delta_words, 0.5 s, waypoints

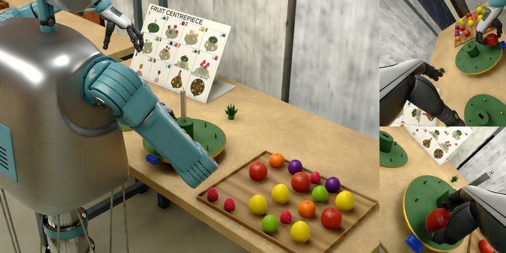R -107 926 1528, 0 100 0, 59 0 80, 46, tips 15 15 124, 21 75 125, 4 77 125. L -239 755 1812, 0 100 0, -98 0 19, 96, tips 15 12 123, 21 -106 124, 4 -106 125. Base. Camera 1897, -1 51 86, 100 2 0

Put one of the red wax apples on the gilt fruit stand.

R down 11 tipaway 0 close 15t501527494i499482496m500490497 L right 0 B500500500
